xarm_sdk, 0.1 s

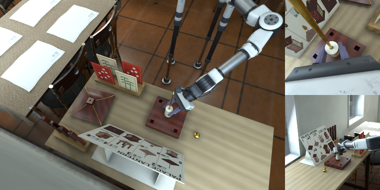R 869 -123 103, 40 -60 -69, -83 -55 0, 37. Base. Camera 1250 -152 929, -47 -12 -88, -21 98 -3
arm.set_servo_cartesian([868.5, -123.1, 103.4, -179.9, -46.0, -56.6])
arm.set_gripper_position(286)
base.move(0.0, 0.0, 0.0)

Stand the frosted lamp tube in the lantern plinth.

arm.set_servo_cartesian([868.4, -123.1, 103.6, -179.9, -46.0, -56.6])
arm.set_gripper_position(398)
